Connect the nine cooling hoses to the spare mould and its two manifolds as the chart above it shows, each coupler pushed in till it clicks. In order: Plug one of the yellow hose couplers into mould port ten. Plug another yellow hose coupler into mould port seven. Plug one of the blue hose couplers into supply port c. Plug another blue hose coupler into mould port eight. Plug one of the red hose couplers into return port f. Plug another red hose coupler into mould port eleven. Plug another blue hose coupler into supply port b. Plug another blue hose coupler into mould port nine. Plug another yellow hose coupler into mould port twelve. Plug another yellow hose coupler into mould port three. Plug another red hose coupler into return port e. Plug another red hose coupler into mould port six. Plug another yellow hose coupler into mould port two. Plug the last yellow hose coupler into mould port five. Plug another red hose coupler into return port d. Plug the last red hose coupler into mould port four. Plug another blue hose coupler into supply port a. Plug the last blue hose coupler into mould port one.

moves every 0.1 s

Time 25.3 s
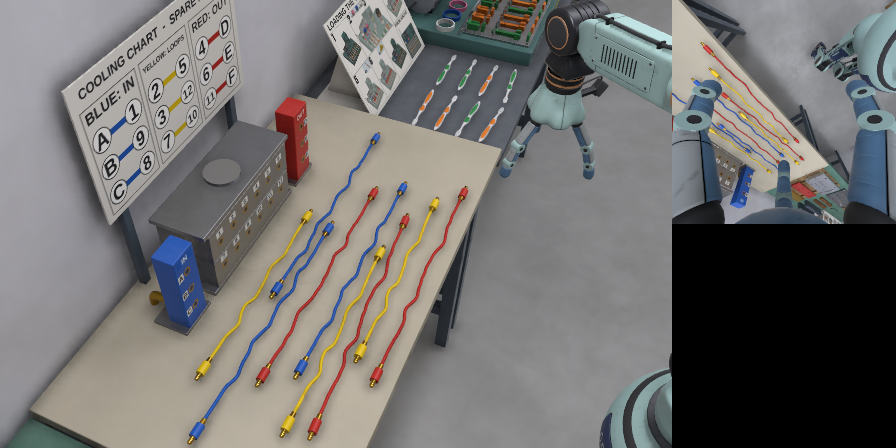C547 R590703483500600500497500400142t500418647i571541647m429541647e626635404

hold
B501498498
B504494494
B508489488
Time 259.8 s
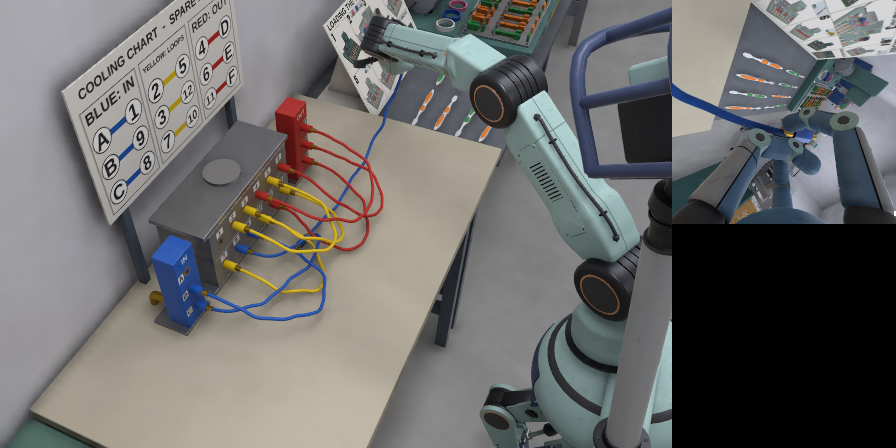C547 R540737609530567568527426561016t500528601i511501631m490500631e574678497

R530444495509501495500
R528445493508500495500
R527444491508500496500
R526444490508501496500
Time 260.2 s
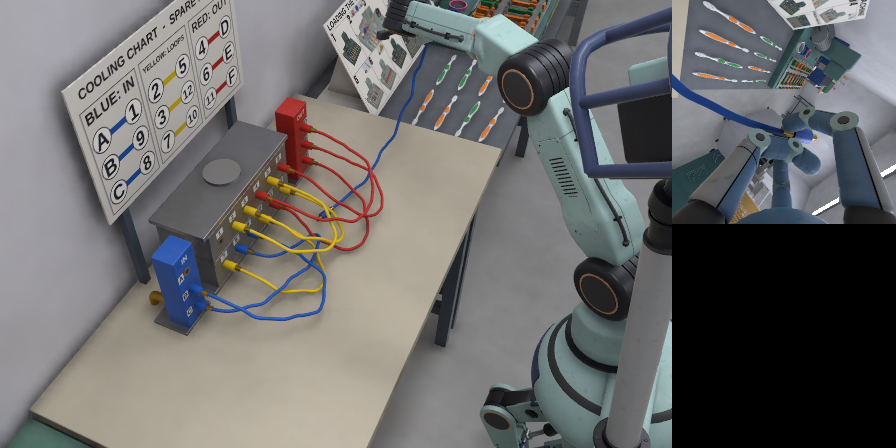C547 R555709607534554577522416549016t500528601i511501631m490500631e583665487

R525448491507501496500
R523452493506500497500
R519460494505500498500
R515469495504501498500
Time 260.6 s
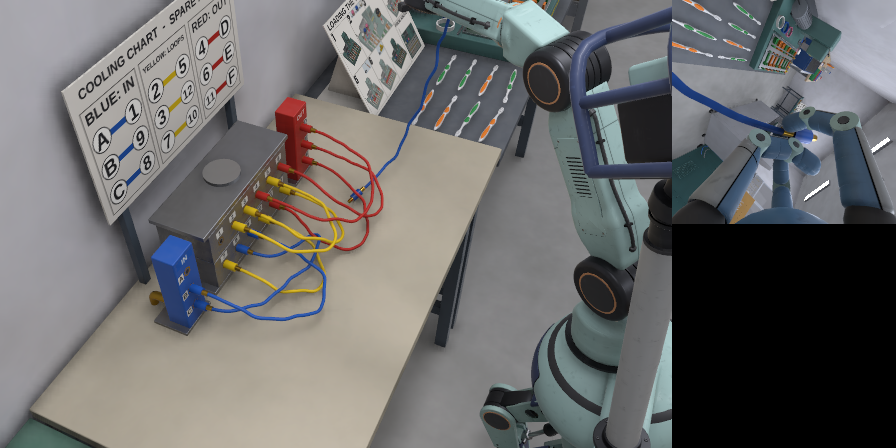C547 R565688603536545582518411541016t500528601i511501631m490500631e590657479

R508483497503501498500
R502494499501500499500
R500500500
hold
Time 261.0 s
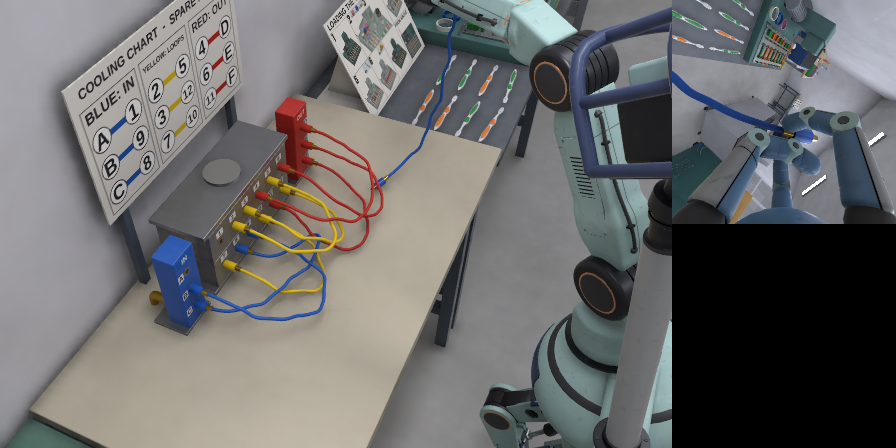C547 R567683603537542583517409539016t500528601i511501631m490500631e591656478

hold
hold
R501501483499498501500
R502502465497496501500
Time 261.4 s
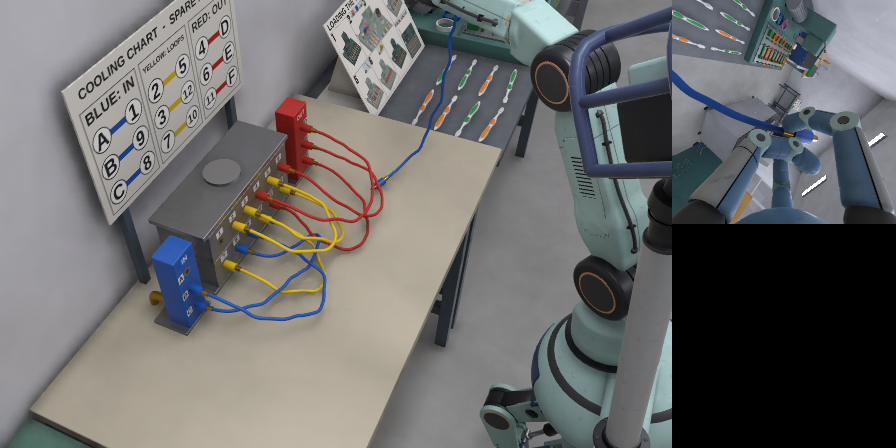C547 R567684600536543583517410539016t500528601i511501631m490500631e592654475

R503499451496494502500
R502499445495493502500
R499499442495492501500
R496499439495492501500
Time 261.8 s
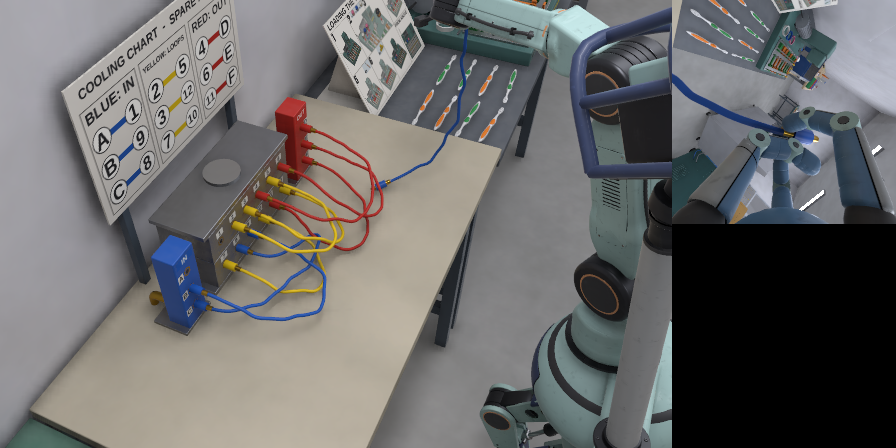C547 R568684577526548584514412546016t500528601i511501631m490500631e604646455

R493499437495492502500
R490500437495491502500
R487500438495491501500
R483501440495492500500
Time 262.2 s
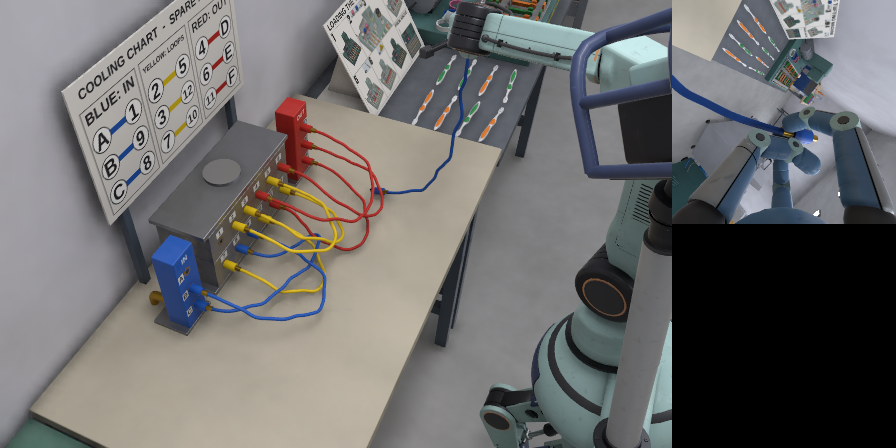C547 R564683550514553584509415552016t500528601i511501631m490500631e619643439

R481502440496492500500
R479502441496491501500
R478502442496491501500
R476502442496491500500
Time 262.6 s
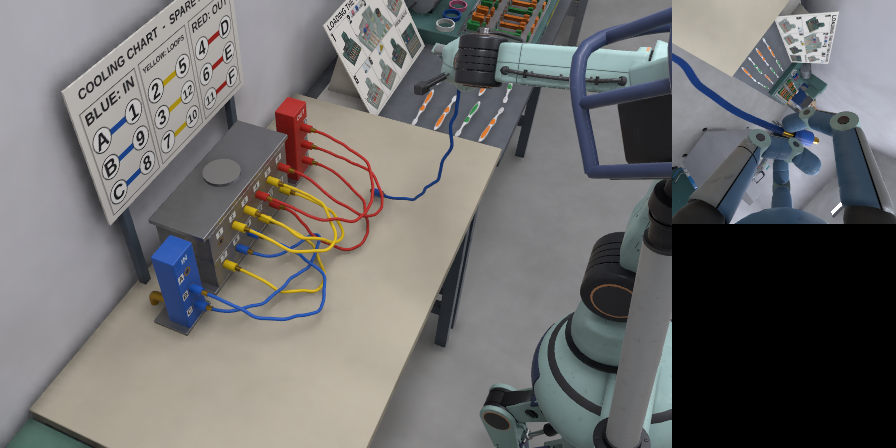C547 R555685523502556582502417556016t500528601i511501631m490500631e633643438

R473502442496491500500
R472502443497491500500
R471503444497491499500
R470506445497490499500
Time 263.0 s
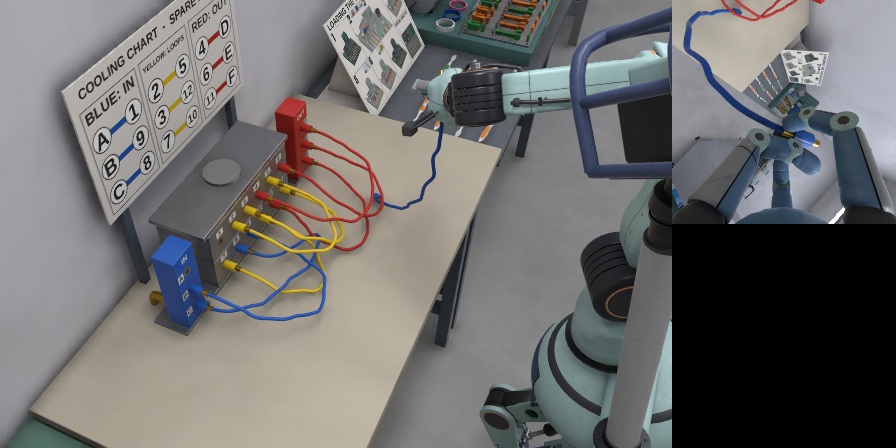C547 R544686498491559580494419559016t500528601i511501632m490500631e636644448

R467508445497489500500
R467507447497489500500
R465508448497488499500
R463510449497486499500
